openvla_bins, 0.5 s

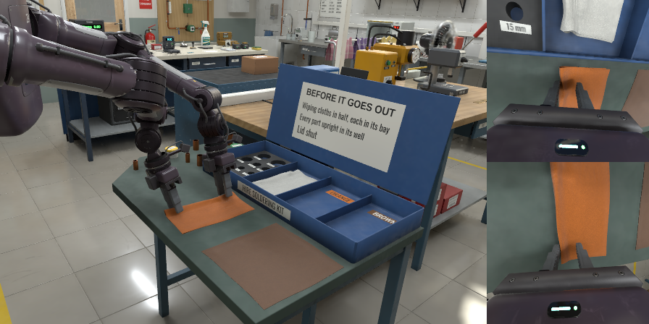R -191 126 1102, 29 90 32, 60 9 -80, 32. L -57 91 1199, 17 96 23, 60 8 -80, 32. Base. Camera 562, 3 -93 -37

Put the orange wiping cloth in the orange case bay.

127 119 126 140 124 137 84 127 118 126 141 124 138 82 128 128 128
